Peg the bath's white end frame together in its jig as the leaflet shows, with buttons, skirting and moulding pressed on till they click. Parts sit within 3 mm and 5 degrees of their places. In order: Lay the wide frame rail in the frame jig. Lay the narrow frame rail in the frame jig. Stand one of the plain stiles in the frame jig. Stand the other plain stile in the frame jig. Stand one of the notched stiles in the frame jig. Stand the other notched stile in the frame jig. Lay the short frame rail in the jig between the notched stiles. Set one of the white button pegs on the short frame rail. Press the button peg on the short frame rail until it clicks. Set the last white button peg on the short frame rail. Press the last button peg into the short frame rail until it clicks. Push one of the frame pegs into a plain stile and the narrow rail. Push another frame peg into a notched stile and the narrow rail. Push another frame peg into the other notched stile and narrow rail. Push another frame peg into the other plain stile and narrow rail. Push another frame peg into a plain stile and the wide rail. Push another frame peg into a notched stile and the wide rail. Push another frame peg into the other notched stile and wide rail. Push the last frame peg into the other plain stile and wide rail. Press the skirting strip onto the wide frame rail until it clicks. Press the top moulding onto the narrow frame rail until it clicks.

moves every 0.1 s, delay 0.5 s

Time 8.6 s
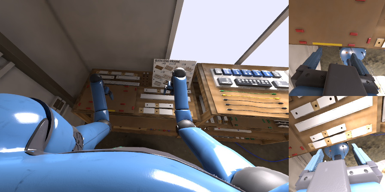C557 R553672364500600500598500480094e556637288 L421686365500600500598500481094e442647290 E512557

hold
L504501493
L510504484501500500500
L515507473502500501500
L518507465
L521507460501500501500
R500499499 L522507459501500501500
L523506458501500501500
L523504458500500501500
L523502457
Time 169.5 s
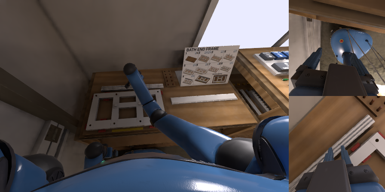C556 R497655390520590539588500453026e523630303 L444693265500600500600500509094e455634185 E496556

R546501523498500501500
R545501523498500501500
R544502522498500501500
R540504520499500501500
R535505517499500501500
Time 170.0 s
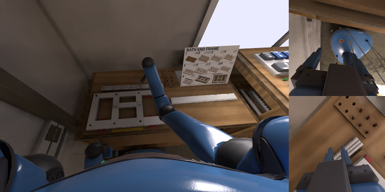C556 R525656404518592535588500453026e535628310 L444693265500600500600500509094e455634185 E496556

R527507513498500501500
R519509508
R510505504
R502501501
hold
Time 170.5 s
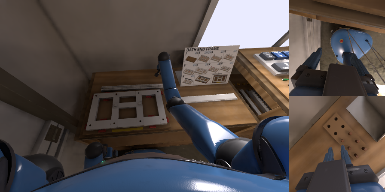C556 R545658415517593532589500453026e546622319 L444693265500600500600500509094e455634185 E496556

hold
R501507501
R502513501499500501500
R501514500
R500511500500500500473
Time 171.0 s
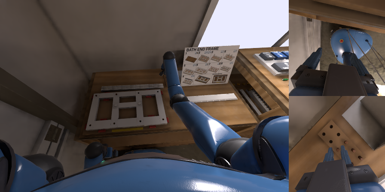C556 R550660417516594531589500453026e548620321 L444693265500600500600500509094e455634185 E496556

R500507499
R500503500
hold
hold
hold
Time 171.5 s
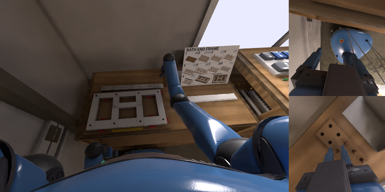C556 R551666417516594530589500453026e548620321 L444693265500600500600500509094e455634185 E496556

hold
hold
hold
R500498500 L500498500
R500493500e500494500 L500493500e500494500
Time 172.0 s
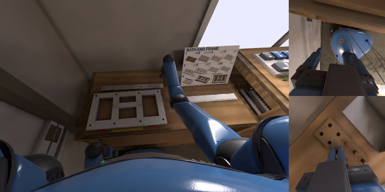C556 R551667418516594530589500453010e549620321 L444693265500600500600500509094e455634185 E496556

R500485500e500486500 L500486500e500485500
R500479500e500480500 L500479500e500480500
R500475499e500479500 L500475499e500479500
R500475500e500479500 L500475500e500479500
R500477500e500479500 L500477500e500480500
R500479500e500480500 L500479500e500480500
R500481500e500480500 L500481500e500480500
R500480500e500480500 L500480500e500480500
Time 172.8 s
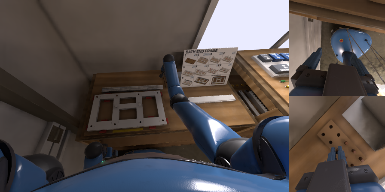C556 R551666418516594530589500453010e549619321 L444692265500600500600500509094e455633185 E496556

R500481500e500480500 L500481500e500480500
R500481499e500480500 L500481500e500480500
R500480499e500480500 L500480500e500479500
R500482500e500480500 L500483500e500479500
R500489500e500484500 L500489499e500483500
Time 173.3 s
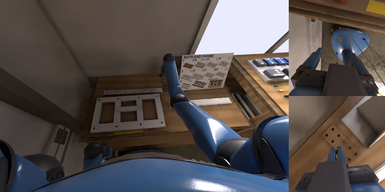C556 R551665418516594530589500453010e549619321 L444691265500600500600500509094e455633185 E496556

Le500492500
L500499500
hold
hold
hold
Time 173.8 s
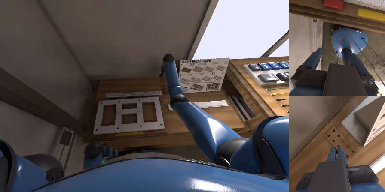C556 R551666418516594530589500453010e549620321 L444692265500600500600500509094e455634185 E496556

R490501492
R478504482
R468507475
R462508471
R460509469
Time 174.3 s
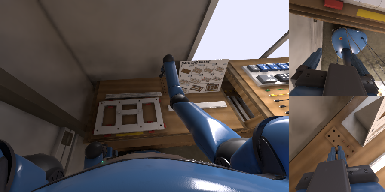C556 R551667417516594530589500453010e549620321 L444693265500600500600500509094e455634185 E496556

R460510468
R459510469
R458509470
R458508470
R460509470
